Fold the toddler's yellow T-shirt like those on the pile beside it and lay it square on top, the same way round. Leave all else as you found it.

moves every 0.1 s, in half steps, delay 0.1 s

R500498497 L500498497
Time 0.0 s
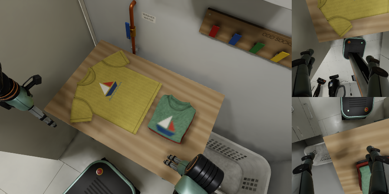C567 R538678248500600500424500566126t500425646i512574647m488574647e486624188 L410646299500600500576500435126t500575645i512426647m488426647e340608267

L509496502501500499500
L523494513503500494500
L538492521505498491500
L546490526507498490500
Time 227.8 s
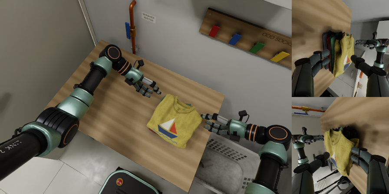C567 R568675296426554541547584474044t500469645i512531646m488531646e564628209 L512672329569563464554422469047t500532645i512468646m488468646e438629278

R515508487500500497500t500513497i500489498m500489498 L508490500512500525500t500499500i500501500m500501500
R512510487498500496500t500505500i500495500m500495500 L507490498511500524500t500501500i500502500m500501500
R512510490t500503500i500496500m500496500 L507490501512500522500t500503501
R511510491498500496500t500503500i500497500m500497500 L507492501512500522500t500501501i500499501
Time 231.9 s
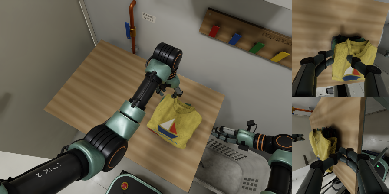C567 R579686289432562538554578470000t500496644i512505646m488505646e574627204 L529668324514599494586485452031t500524646i512476646m488477646e475623263

R468498517 B498484500
R471498517 B498483500
R471498517 B498483499
R470496518 B498482500
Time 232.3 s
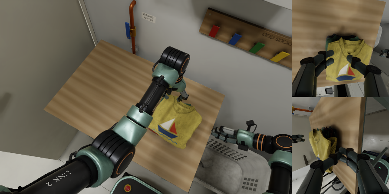C567 R579686289431562538554578470000t500496644i512505646m488505646e576627202 L534668320514599494586485452031t500524646i512476646m488477646e481623259

R470498518 B498483500
R470496518t500502499i500499499 B498482500
R468496517 B499483499
R470496518 B498482500
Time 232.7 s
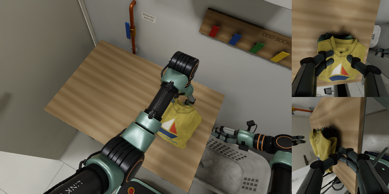C567 R579686289432562538554578470000t500497644i512505646m488505646e579627201 L540668316514599494586485452031t500524646i512476646m488477646e487623255

R471498517t500501500 B498483500
R471498517 B498483500
R470498515 B499484499
R472498515 B498485500
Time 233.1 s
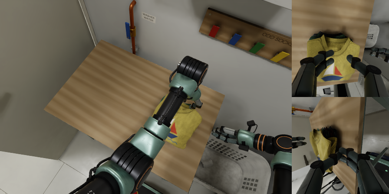C567 R579686289432562538554578470000t500497645i512505646m488505646e581627199 L546668312514599494586485452031t500524646i512476646m488477646e493623251

R475498515 B498486500
R475496515 B498487500
R478496512 B499487499
R479498511 B499488500
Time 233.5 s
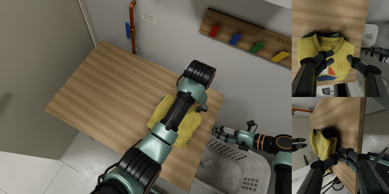C567 R579686289432562538554578470000t500497645i512505646m488505646e583626198 L550668309514599494586485452031t500524646i512476646m488477646e497623247

R481498509 B499489500
R483498509 B499491500
R483496506 B499492500
R485496505 B499493500
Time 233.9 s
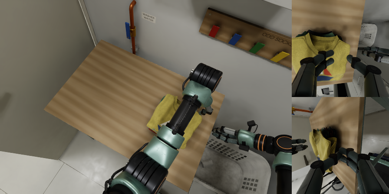C567 R579686289432562538554578470000t500497645i512505646m488505646e585625198 L554668306514599494586485452031t500524646i512476646m488477646e501623245

R487498505 B499494500
R492498503 B500495500
R494498500
R496498499 B500499500
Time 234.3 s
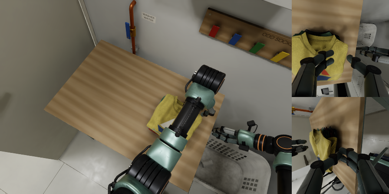C567 R579686289432562538554578470000t500497645i512505646m488505646e586625197 L556668305514599494586485452031t500524646i512476646m488477646e503623244

hold
hold
hold
hold
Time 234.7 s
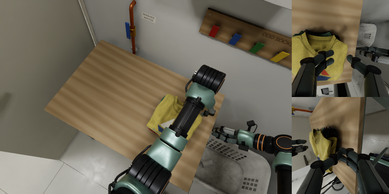C567 R579686289432562538554578470000t500497645i512505646m488505646e586625197 L555668305514599494586485452031t500524646i512476646m488477646e503623244

hold
L499512499502500504500
L499526499505500507500
L499534499506500511500
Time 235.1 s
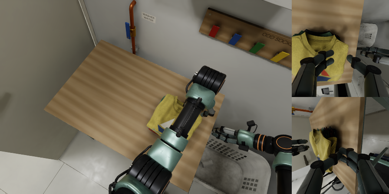C567 R579686289432562538554578470000t500497645i512505646m488505646e586625197 L555671305511599495587488452031t500524646i512476646m488477646e503623243

L497536497506500511500
L499534499507500510500
L499532499506500508500
L499524499
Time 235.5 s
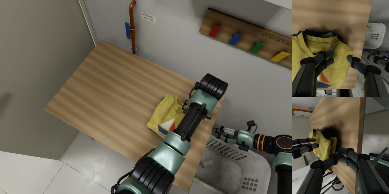C567 R579686289432562538554578470000t500497645i512505646m488505646e586625197 L555679306504600499587496451031t500525646i512476646m488477646e505622242

L499516499
L496512499
L497510497
L499510499
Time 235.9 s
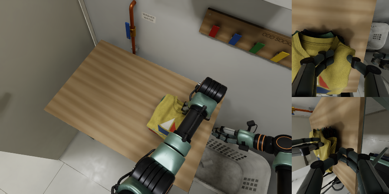C567 R579686289432562538554578470000t500497645i512505646m488505646e586625197 L555681306504600499587497451031t500525646i512476646m488477646e504622242

L499510499
L499506499
hold
Lm500499501
L499502499500500500500
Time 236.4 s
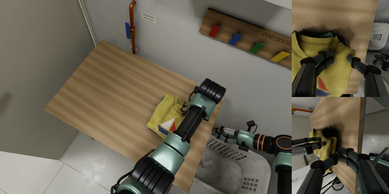C567 R579686289432562538554578470000t500497645i512505646m488505646e586625197 L555683306503600500587497452031t500525646i512476646m488477646e504622242

L500502497501500501500
L500504497503500506500
L500506497503500508500m500498501
L500504497503500506500
hold
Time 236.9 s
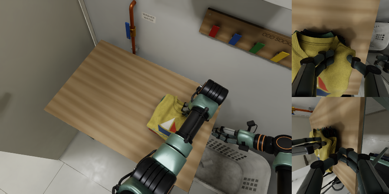C567 R579686288432562538554578470000t500497645i512505646m488505646e586625197 L555683306499600502587502452031t500525646i512476646m488477646e506621242

hold
L499504499500500500500m500499501
Lt500494498i500504499m500504499
L497504497t500488496i500509498m500508498
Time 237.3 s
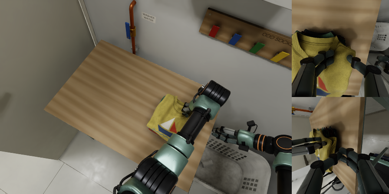C567 R579686289432562538554578470000t500497645i512505646m488505646e586625197 L555683306498600502588503452030t500524645i512476646m488477646e506621242

Lt500485495i500511497m500511497
hold
Lt500496499i500504499m500506499
Lt500500502i500501501m500503501
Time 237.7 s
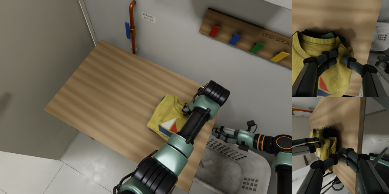C567 R579686289432562538554578470000t500497645i512505646m488505646e586625197 L555683306498600502587503452008t500511641i512486644m488485644e506621242

L497500497t500503502i500499501m500500501
Lt500499501i500502501m500503501
Lt500499500i500502500
Lt500498500m500503500
Lt500494499i500505499m500506499
L497502497t500493498i500506499m500507498
Lt500488494i500510496m500512496
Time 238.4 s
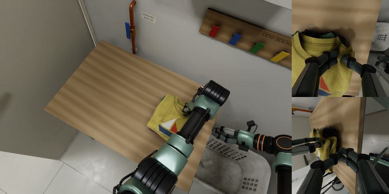C567 R579686289432562538554578470000t500497645i512505646m488505646e586625197 L555683306499600502587502452005t500510643i512488645m488487645e506621242

Lt500486494i500511496m500512496
Li500510496m500511496
L496500499t500486493i500511495m500512495
Lt500482489i500516493m500517492
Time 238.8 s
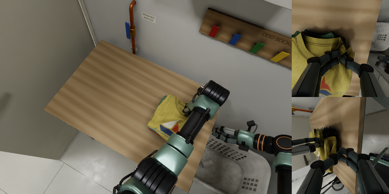C567 R579686289432562538554578470000t500497645i512505646m488505646e586625197 L555683306499600502587502452000t500506642i512492644m488491644e506622242

Lt500482490i500515494m500516493
Lt500481489i500516493m500517493
Lt500479488i500517492m500518492
Lt500479487i500518491m500518491
Lm500518491
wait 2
R494500500 L493494499498500496500
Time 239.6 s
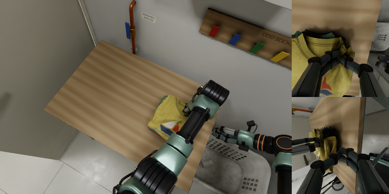C567 R579686289432562538554578470000t500497645i512505646m488505646e586625197 L555683306499600502587502452000t500506642i512492644m488492645e506622242

R492504503499500499500 L490488499495500490500
R489506503 L490484499492500488500m500518491
R489504503500500497500 L492482500492500488500
R490504502 L492482500494500489500
